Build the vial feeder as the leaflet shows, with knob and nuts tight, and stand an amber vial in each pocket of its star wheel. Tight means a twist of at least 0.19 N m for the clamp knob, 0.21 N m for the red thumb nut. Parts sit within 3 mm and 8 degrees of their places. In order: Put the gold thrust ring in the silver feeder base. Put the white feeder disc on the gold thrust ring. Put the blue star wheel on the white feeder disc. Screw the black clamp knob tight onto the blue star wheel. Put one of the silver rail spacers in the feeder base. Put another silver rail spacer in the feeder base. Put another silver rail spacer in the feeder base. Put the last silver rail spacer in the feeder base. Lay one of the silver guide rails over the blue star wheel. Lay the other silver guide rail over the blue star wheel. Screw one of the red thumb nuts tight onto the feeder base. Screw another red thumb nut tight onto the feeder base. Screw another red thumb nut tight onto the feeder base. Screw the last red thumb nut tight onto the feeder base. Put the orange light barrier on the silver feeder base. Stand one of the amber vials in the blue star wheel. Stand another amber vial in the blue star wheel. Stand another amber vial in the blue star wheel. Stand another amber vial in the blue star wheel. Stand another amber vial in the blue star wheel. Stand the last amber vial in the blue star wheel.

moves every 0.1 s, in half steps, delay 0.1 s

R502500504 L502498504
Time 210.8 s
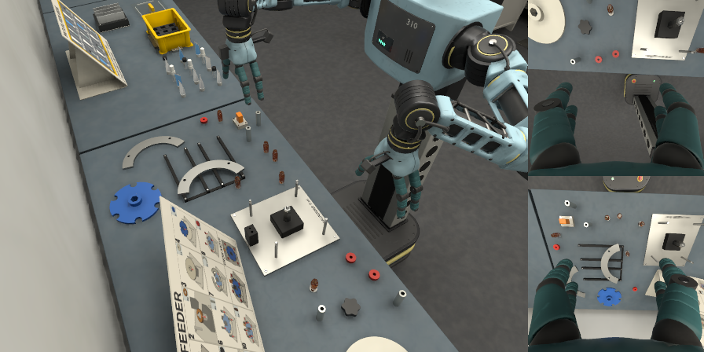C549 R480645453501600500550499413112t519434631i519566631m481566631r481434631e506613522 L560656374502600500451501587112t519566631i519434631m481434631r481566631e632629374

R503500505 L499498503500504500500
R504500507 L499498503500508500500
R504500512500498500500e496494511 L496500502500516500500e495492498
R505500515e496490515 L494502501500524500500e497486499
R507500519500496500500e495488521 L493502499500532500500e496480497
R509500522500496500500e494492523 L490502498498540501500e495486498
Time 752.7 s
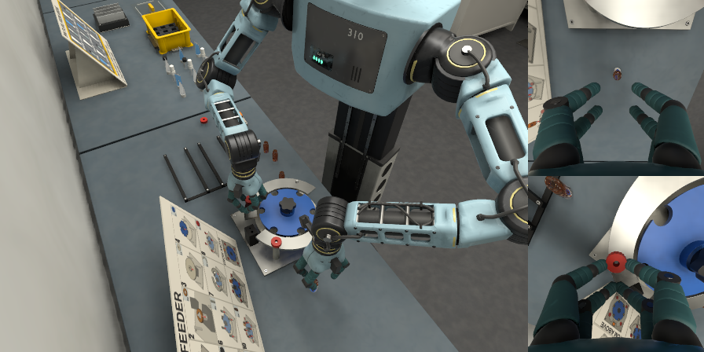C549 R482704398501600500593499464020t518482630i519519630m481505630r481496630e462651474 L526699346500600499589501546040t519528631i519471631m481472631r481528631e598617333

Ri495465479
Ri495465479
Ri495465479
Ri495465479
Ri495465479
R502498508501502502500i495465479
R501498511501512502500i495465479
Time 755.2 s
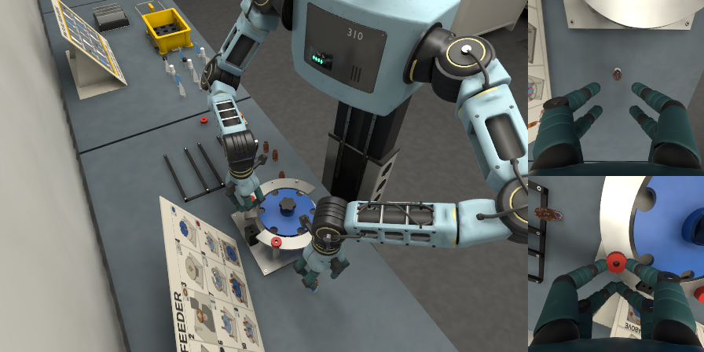C549 R480704399501600500577499436020t518482630i519519630m481505630r481496630e465653476 L526699346500600499589501545040t519528631i519471631m481472631r481528631e598617333

Ri494465479
Ri494465479
R500500504500500500500i494465479
Ri494465479
Ri494465479
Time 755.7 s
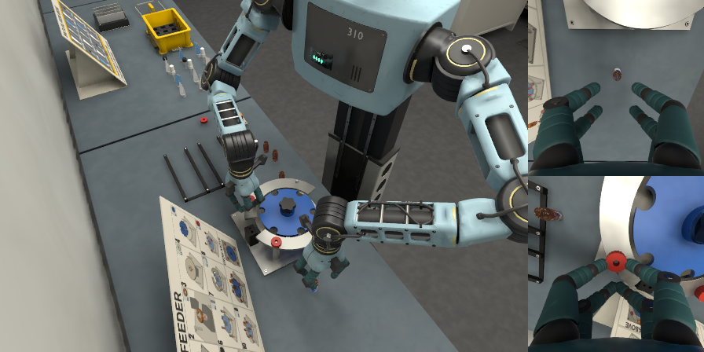C549 R480704399501600500576499435020t519482630i519518630m481505630r481496630e465653475 L526699346500600499589501545040t519528631i519471631m481472631r481528631e598617333

R502498504i494465479
R499500503500500500500i494465479
Ri494465479
Ri494465479
Ri494465479
Ri494465479
Rt500512496i497479491m500481489r500519489
Rt500501499i500498499m500498499r500502499
Rt500498500i500502500m500502500r500498500
Rt500496500i500504500m500504500r500496500
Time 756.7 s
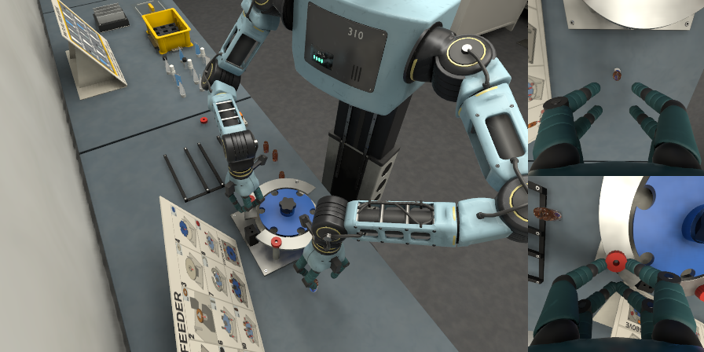C549 R480704399501600500576499435021t519482630i519519630m481506630r481495630e465653475 L526699346500600499589501545040t519528631i519471631m481472631r481528631e598617333

Rt500491500i500508500m500513500r500487500
R501498502t499486501i500513500m500520500r500479500
Rt499492501i500510501m500518501r500481501
Rt499498501i500503501
Ri500498500m500506500r500494500
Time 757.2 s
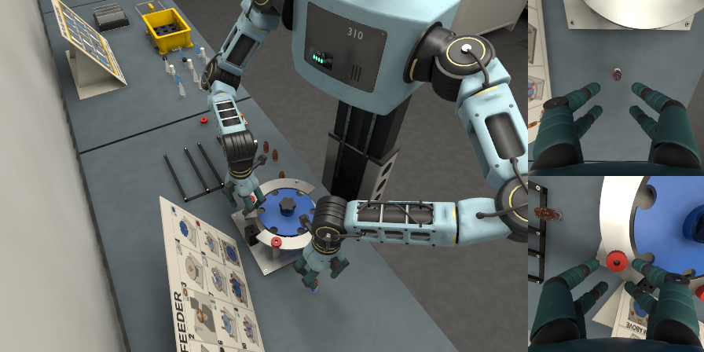C549 R480704399501600500576499435045t519469631i519531631m481523631r481477631e465653475 L526699346500600499589501545040t519528631i519471631m481472631r481528631e597617333

Rm500503500
R502496504
R504490507500498500500r500499500
R506486508503488501500
R507488505503474501500
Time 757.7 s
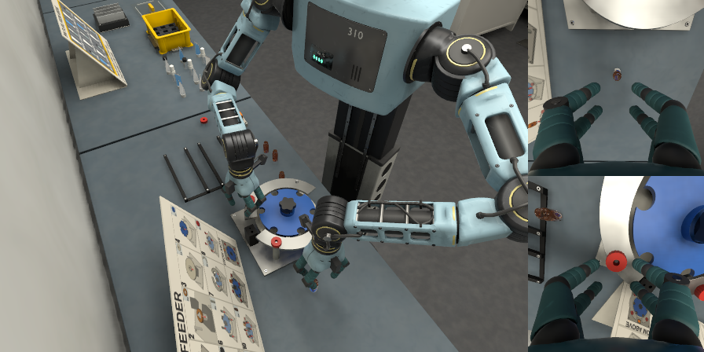C549 R480703399501600500576499435042t518471631i519529631m481529631r481471631e465653475 L526699346500600499589501545040t519528631i519471631m481472631r481528631e598617333

R509492500500462500500
R508496498500454500500
R508498498500450500500e479484490
R509500500500448500500e470474486
R509500500500448500500e470474486
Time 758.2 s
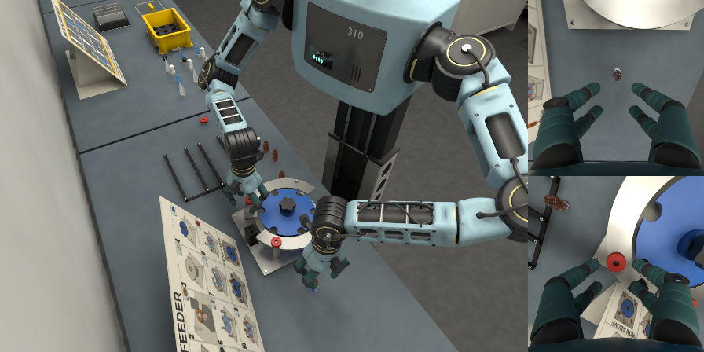C549 R482702399501600501589500455042t518471631i519529631m481529631r481471631e462652474 L526699346500600499589501545040t519528631i519471631m481472631r481528631e598617333

R509500500500448500500
R509500500500448500500
R507500501499448498500
R508500503499448498500
R509498504500448500500
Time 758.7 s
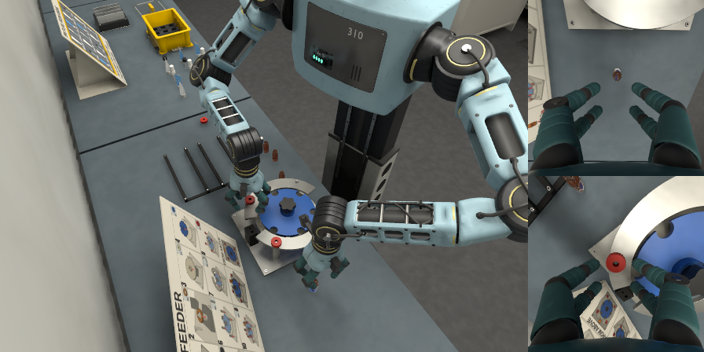C549 R484702398500600501599500489042t518471631i519529631m481529631r481471631e458648472 L526699346500600499589501545040t519528631i519471631m481472631r481528631e598617333

R509498504500450500500
R509498504500450500500
R509500504500450500500
R508498503500448500500
R509498504500448500500
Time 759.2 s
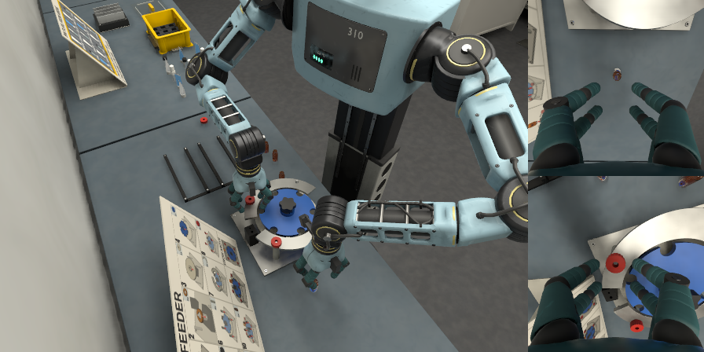C549 R485702399500600501598500520042t518471631i519529631m481529631r481471631e456645471 L526699346500600499589501545040t519528631i519471631m481472631r481528631e598617333

R509498504500448500500
R509498504500448500500
R508498507500448500500
R508498507500448500500
R506498508500448500500
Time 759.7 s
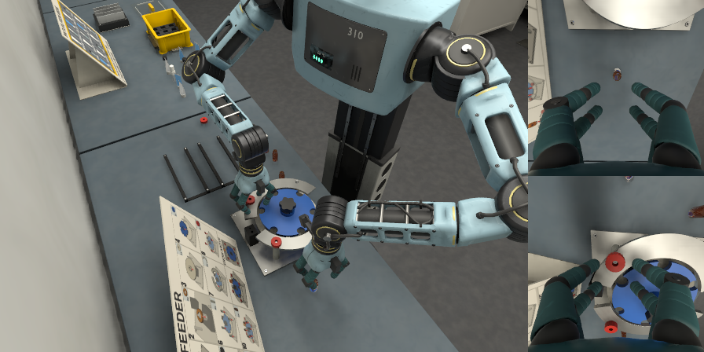C549 R488702399500600501585500553042t518471631i519529631m481529631r481471631e454643470 L526699346500600499589501545040t519528631i519471631m481472631r481528631e598617333

R506500508500450500500
R505500509500450500500
R505500509500450500500
R505500511500448500500
R505498509500448500500
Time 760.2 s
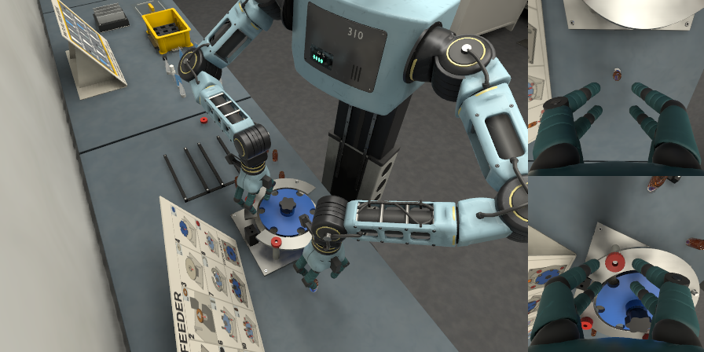C549 R489702401499600501559500581042t518471631i519529631m481529631r481471631e452641469 L526699346500600499589501545040t519528631i519471631m481472631r481528631e598617333

R503498510500448500500
R503498510502448499500
R503498510500448500500
R504500512500448500500
R501500511500450500500
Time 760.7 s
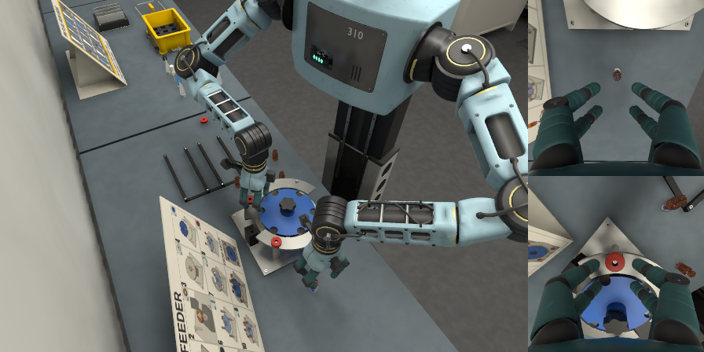C549 R490702403499600501527499596042t518471631i519529631m481529631r481471631e450638469 L526699346500600499589501545040t519528631i519471631m481472631r481528631e598617333

R501500511500450500500
R501498511500450500500
R501500511500448500500
R500500509500448500500
R498500510500448500500
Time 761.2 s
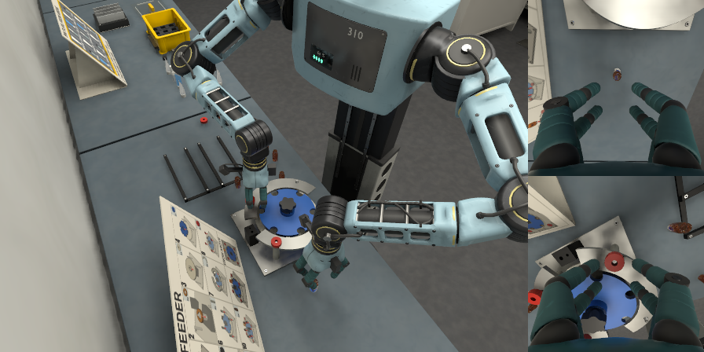C549 R490702405498600500492500600042t518471631i519529631m481529631r481471631e448636469 L526699346500600499589501545040t519528631i519471631m481472631r481528631e598617333

R500500509500448500500
R498500510500448500500
R498504510500448500500
R499506512502450499500
R498506510500450500500
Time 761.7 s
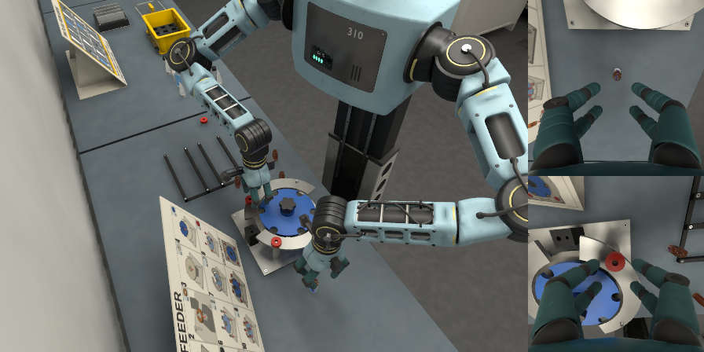C549 R490702407498600500458499591042t518471631i519529631m481529631r481471631e446633469 L526699346500600499589501545040t519528631i519471631m481472631r481528631e598617333

R498504510500456500500
R497502508500470500500
R498500505
hold
hold
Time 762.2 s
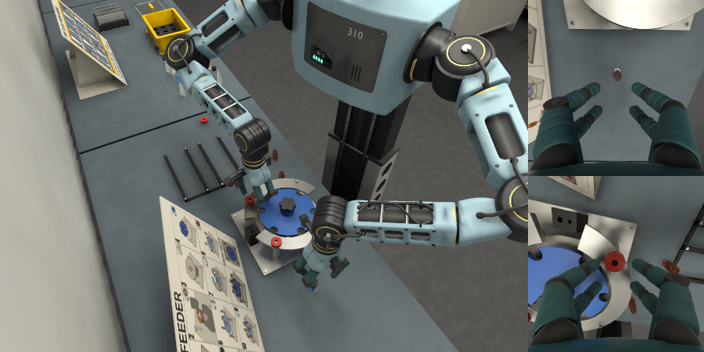C549 R489703409498600500436499576042t518471631i519529631m481529631r481471631e445632469 L526699346500600499589501545040t519528631i519471631m481472631r481528631e598617333

hold
Rt500505500i500496500m500495500r500505500
R500500500
R498502496t500505500i500495500m500495500r500505500
Rt500505500i500495500m500495500r500505500
Rt500505500i500495500m500495500r500505500
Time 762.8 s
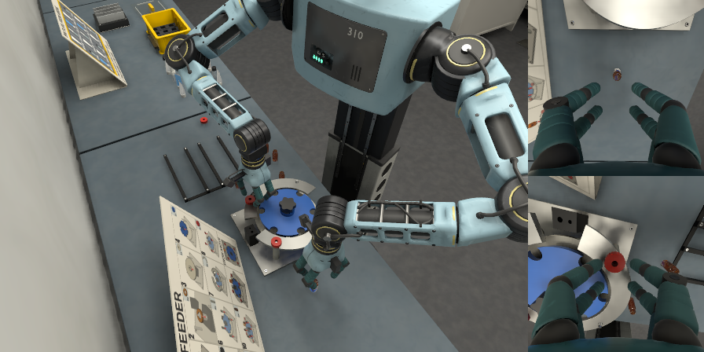C549 R489703408498600500435499576034t518476631i519526631m481524631r481475631e445632469 L526699346500600499589501545040t519528631i519471631m481472631r481528631e598617333

Rt500505500i500496500m500495500r500505500
Rt500505500i500496500m500495500r500505500
Rt500499500i500496500m500495500r500505500
Rt500499500i500501500m500495500r500505500
Ri500501500m500495500r500505500
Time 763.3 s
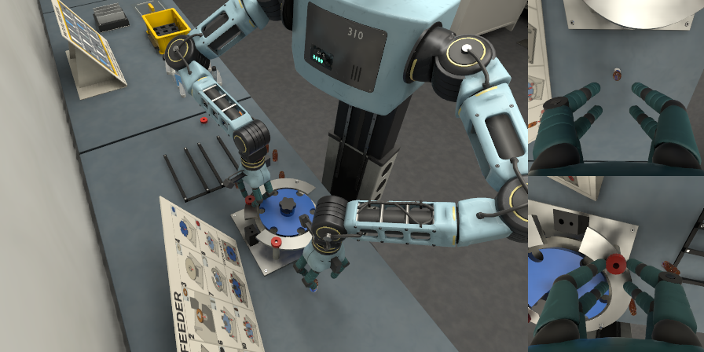C549 R489704408498600500435499576025t518480631i519521631m481518631r481482631e445632469 L526699346500600499589501545040t519528631i519471631m481472631r481528631e598617333

Rm500495500r500505500
Rm500495500r500505500
Rm500495500r500505500
Rm500495500r500505500
R501500502500502500500m500495500r500505500
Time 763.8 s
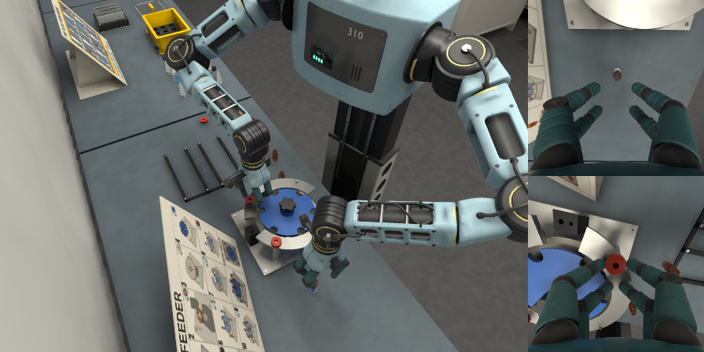C549 R489704408498600500435499576027t518479631i519522631m481511631r481489631e446632469 L526699346500600499589501545040t519528631i519471631m481472631r481528631e598617333

R503500501500514500500m500495500r500505500
R505500497500530500500t500503499i500496499m500498499r500503499
R504500496500542500500t500509497i500487496m500490495r500510495
R504500496500548500500t500515495i500479493m500482490r500518490
R504500496500550500500t500516494i500477491m500479488r500521488
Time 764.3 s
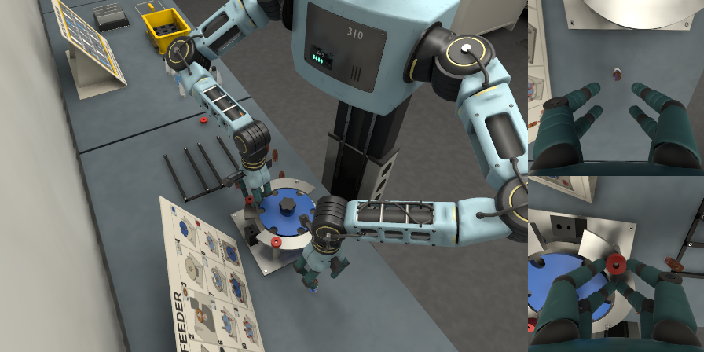C549 R490704407499600500445499583024t518480631i519520631m481507631r481494631e446633468 L526699346500600499589501545040t519528631i519471631m481472631r481528631e598617333

R504500494498552501500
R504500494498552501500
R504500494498552501500r500519489
R504500494500552500500
R502498495500552500500
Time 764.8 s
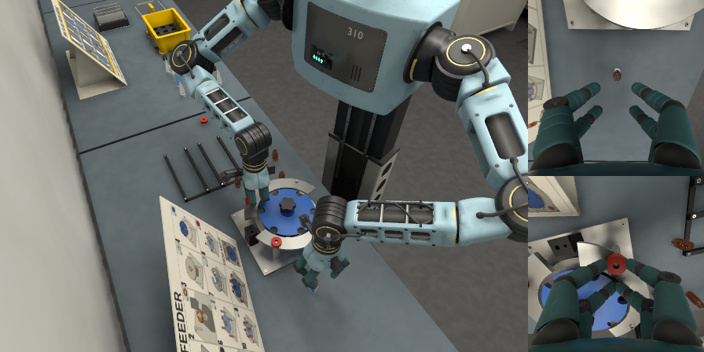C549 R490704405499600500477499597021t518482630i519519631m481505630r481495630e448636469 L526699346500600499589501545040t519528631i519471631m481472631r481528631e598617333

R501500493500552500500
R499500494500552500500
R499500494500552500500
R499500494498552501500
R499500494498552501500
